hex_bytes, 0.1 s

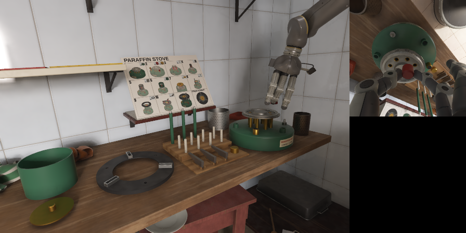R 409 159 808, -26 96 10, -35 0 -94, 20, tips 0 -23 175, 30 95 176, 0 20 177, -30 94 176. Base. Camera 355, -2 25 97, 100 6 0

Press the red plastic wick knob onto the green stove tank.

8AE7727F37E17F979FF6F800800800800800800800800800800800800800800800
